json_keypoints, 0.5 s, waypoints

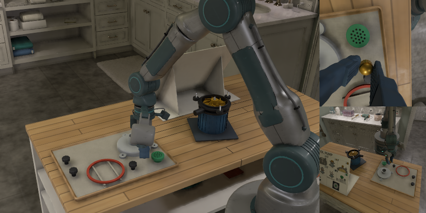R 437 239 64, -13 5 -99, -93 35 14, 24. Camera -511 624 805, 80 -37 -48, -41 -91 2
{"arm": {"points": [452.5, 232.9, 183.4, 457.6, 230.7, 61.5, 416.6, 246.4, 67.5]}}

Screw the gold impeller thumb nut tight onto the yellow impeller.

{"arm": {"points": [493.4, 126.3, 268.1, 493.0, 126.1, 147.1, 461.5, 120.0, 151.5]}}
